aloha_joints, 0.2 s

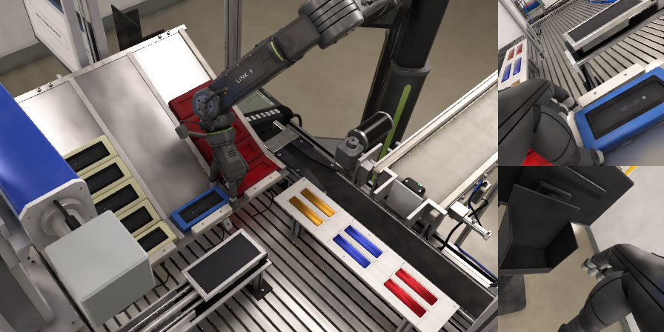R joints 109 15 -105 92 -110 72 -97, 568 22 254, 0 0 -100, 100 0 0, 81, tips 13 -10 103, 18 89 104, 3 90 105, -11 90 102, -24 88 86. L joints -45 123 -2 87 87 -68 158, 399 619 121, 18 17 -97, 71 -71 0, 32, tips 12 -10 104, 13 -70 105, 5 -37 53, -9 -36 48, -19 -34 43. Torso joints 705. Camera 329 1257 965, 1 -65 -76, -100 -6 4
[-0.778, 2.150, -0.037, 1.521, 1.523, -1.178, 2.754, 0.39, 0.012, -0.010, 0.104, 0.013, -0.070, 0.105, 0.005, -0.037, 0.053, -0.009, -0.036, 0.048, -0.019, -0.034, 0.043, 1.896, 0.257, -1.832, 1.613, -1.913, 1.255, -1.689, 1.00, 0.013, -0.010, 0.103, 0.018, 0.089, 0.104, 0.003, 0.090, 0.105, -0.011, 0.090, 0.102, -0.024, 0.088, 0.086, 0.705]

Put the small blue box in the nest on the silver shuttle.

[-0.756, 2.150, -0.046, 1.527, 1.524, -1.188, 2.747, 0.21, 0.015, -0.044, 0.095, 0.017, -0.033, 0.094, 0.005, -0.037, 0.052, -0.009, -0.036, 0.048, -0.019, -0.035, 0.042, 1.897, 0.258, -1.832, 1.614, -1.913, 1.255, -1.689, 1.00, 0.013, -0.010, 0.103, 0.018, 0.089, 0.104, 0.003, 0.090, 0.105, -0.011, 0.090, 0.102, -0.024, 0.088, 0.086, 0.705]
